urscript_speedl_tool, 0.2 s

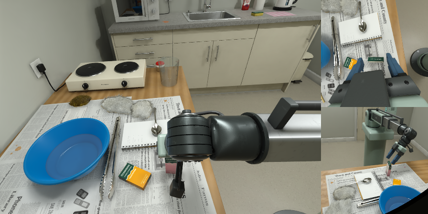R 17 389 286, -8 84 53, 100 5 7, 68. Camera 521, -3 63 78, 100 5 0

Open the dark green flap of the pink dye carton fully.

speedl(in_tool([-0.012, 0.001, 0.048, -0.42, 0.44, 0.33]), a=5)
rq_move(71)
